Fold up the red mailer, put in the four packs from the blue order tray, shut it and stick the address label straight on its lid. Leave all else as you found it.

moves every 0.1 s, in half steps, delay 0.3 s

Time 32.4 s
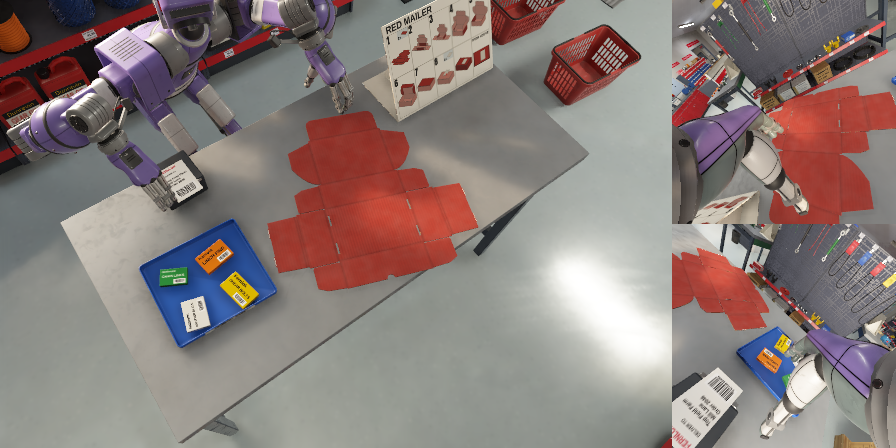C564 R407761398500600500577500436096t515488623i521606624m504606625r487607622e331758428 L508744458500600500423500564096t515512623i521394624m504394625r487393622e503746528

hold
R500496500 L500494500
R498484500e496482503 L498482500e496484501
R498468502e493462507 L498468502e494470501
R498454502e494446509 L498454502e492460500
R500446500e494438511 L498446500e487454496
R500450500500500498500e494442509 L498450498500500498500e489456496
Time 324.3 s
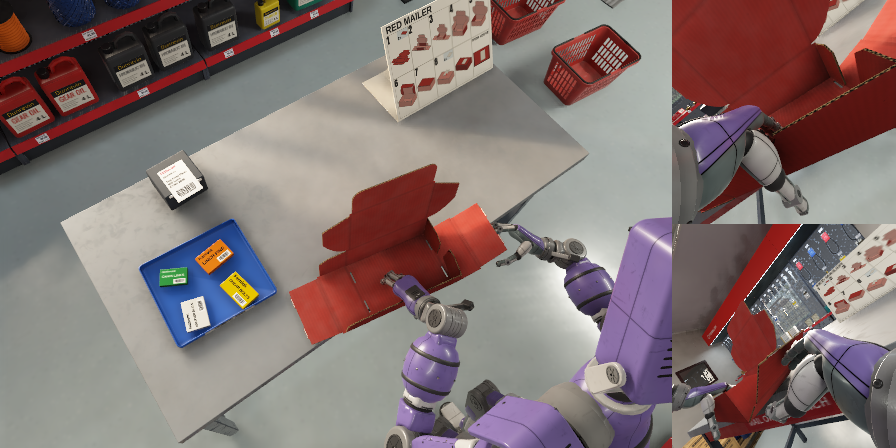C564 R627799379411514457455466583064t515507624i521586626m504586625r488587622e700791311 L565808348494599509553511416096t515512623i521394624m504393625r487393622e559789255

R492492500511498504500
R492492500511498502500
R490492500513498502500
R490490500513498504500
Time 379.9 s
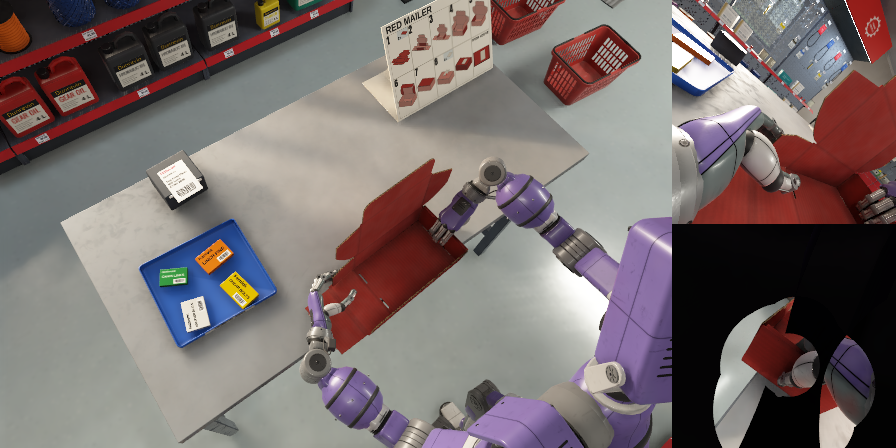C564 R595803390490599490429486431003t514550624i522569625m505568625r488568620e667769366 L524799351571518569569502428052t515486624i521419626m504419625r488419622e565791256

L506500489
Rt500526487 L506500489
L506500491498500500500
L506500491
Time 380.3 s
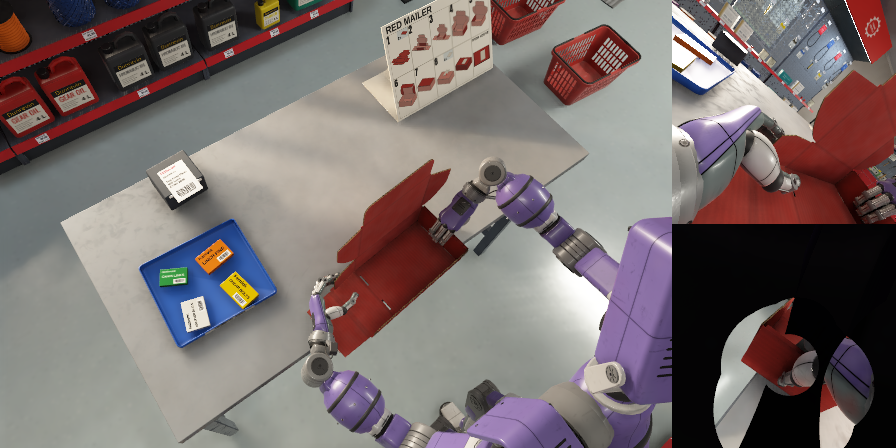C564 R595803390490599490429486431004t514550624i521569625m505568625r488568620e667769366 L525799349571517569569501428052t515486624i522419626m504419625r488419622e566792254

L506500489i499501499
L506500489
R500500500500500500500 L506500491
L505500493
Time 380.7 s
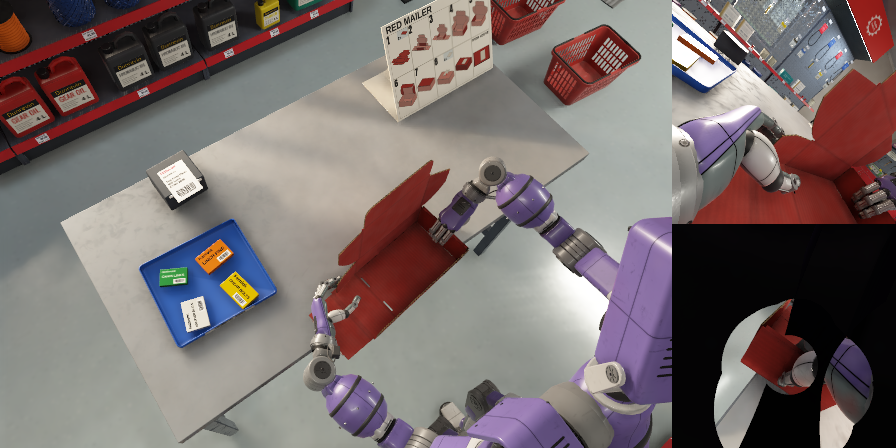C564 R595803390490599490429486430004t514550624i521569625m505568625r488569620e667769366 L526799347571518568570500428052t515486624i522419626m504419625r488419622e567792252

Rt502526487 Li500502500
Li500502501
hold
Rt502525488i500492498m500488495r500495499
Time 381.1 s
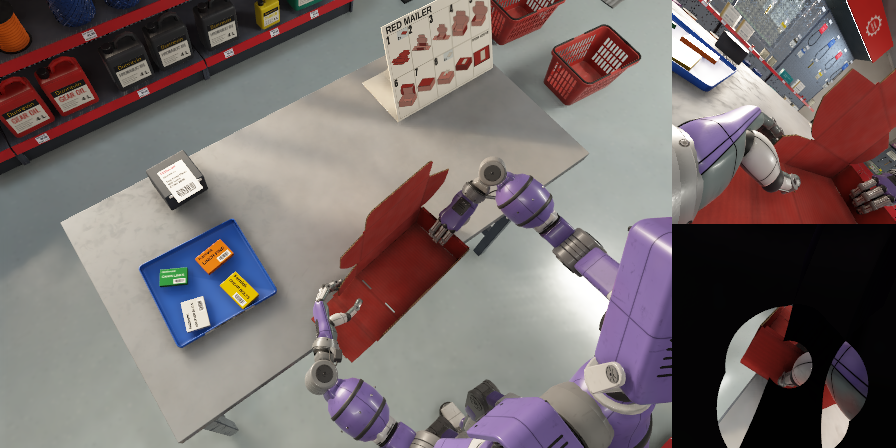C564 R595803390490599490430486430004t514550624i521569625m505569625r488569620e667769366 L527799345571518568570500428052t515486624i521419625m504419625r488419622e568793250

Rt501512495i500496499m500494498r500498499
Rt500499500i499500500m500499500r501500500
Ri500501500m500501500r500501500
Rt500499500i500502500m500502500r500502500
Rt500499500i500503500m500502500r500502500
Rt500498500i500504500m500503500r500503500 Li501500500
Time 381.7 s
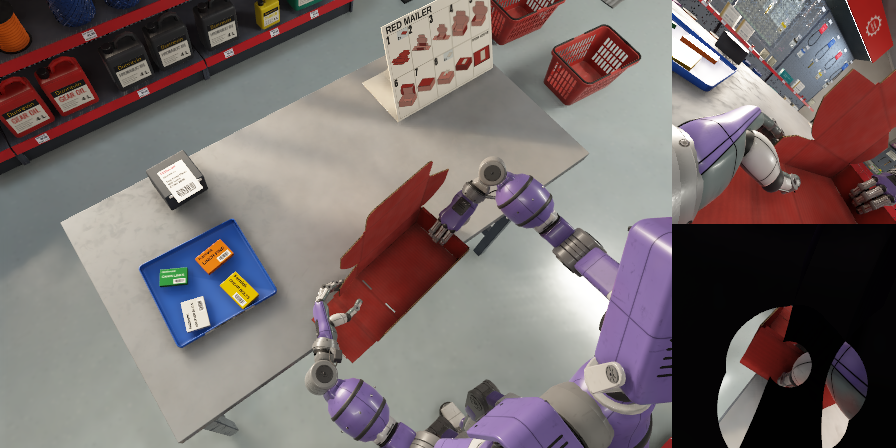C564 R595803390490599490430486430005t514549624i521569625m505569625r488570620e667769366 L527799345571518568570500428051t515486624i521420626m504419625r488419622e568793250

Rt501488499i500508500m500509500r500509501 Li500499500
Rt501478500i500512500m500513500r500515501
Rt501474500i500516500m500516500r500517501
Rt500472500i500517500m500517500r500518500
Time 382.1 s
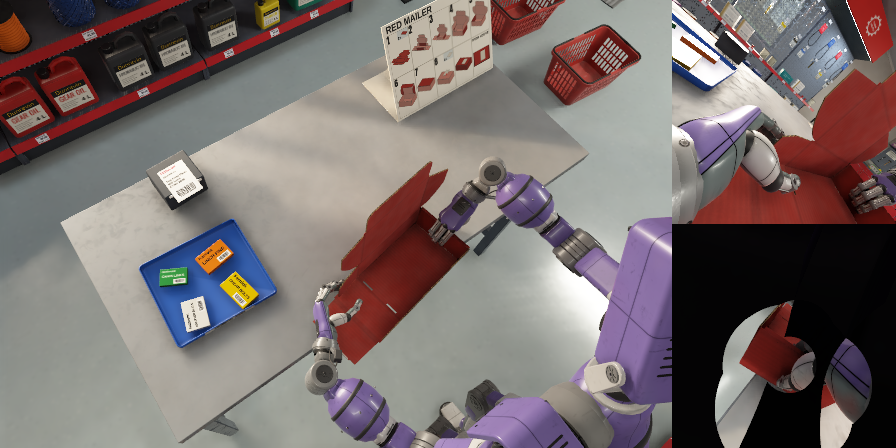C564 R595803390490599490429486430011t514546624i521573625m505572625r488573620e667769366 L527799345571518568569500428051t515486624i521421626m504419625r488419622e568793250

Rt500476500i500517500m499517500r499518500
Rt500478500i500515499m499516500r500511500
Rt500484500r500507500
Rt500483498r500504500
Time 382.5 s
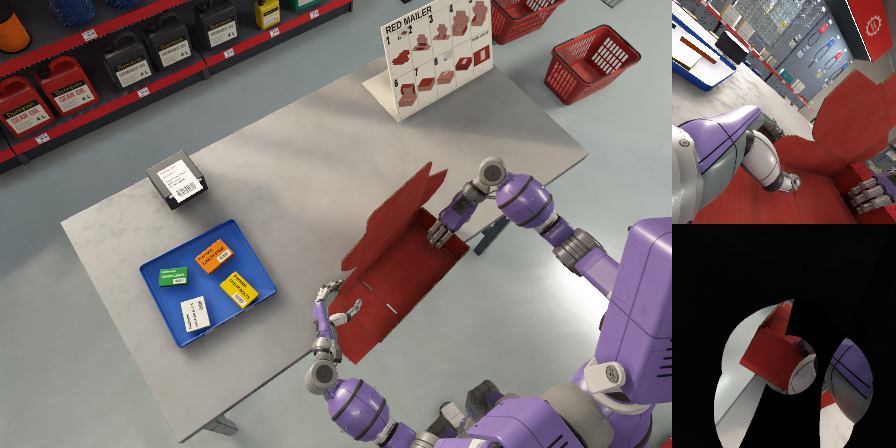C564 R595803390490599490429486430056t515519624i521591626m505590626r488593622e667769366 L527799345571518568569500428052t515486624i521420626m504419625r488419622e568793250

hold
hold
Rt500498500
hold
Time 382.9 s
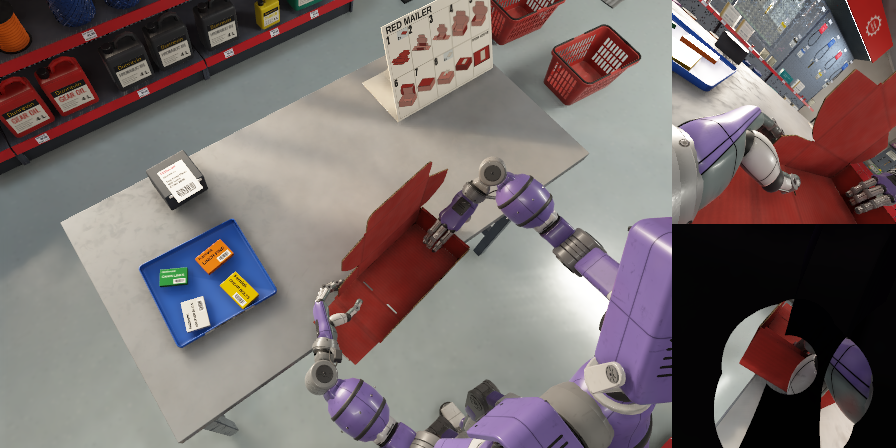C564 R595803390490599490429486430096t515494624i521604625m504606626r488606622e667769366 L527799345571518568569500428052t515486624i521420626m504419625r488419622e568793250

hold
hold
hold
hold
